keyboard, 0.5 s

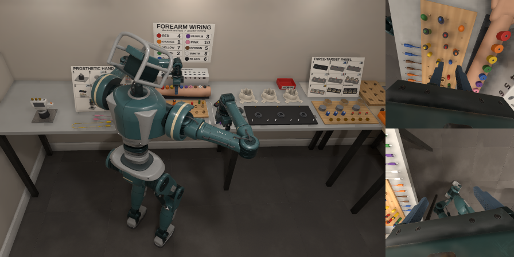R 230 1098 1107, 0 100 0, 30 0 -96, 110. L -37 1173 1528, 0 100 0, -5 0 100, 30. Base. Camera 2120, 4 71 71, 100 -6 0

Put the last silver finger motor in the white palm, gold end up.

B 39 -73 0.1
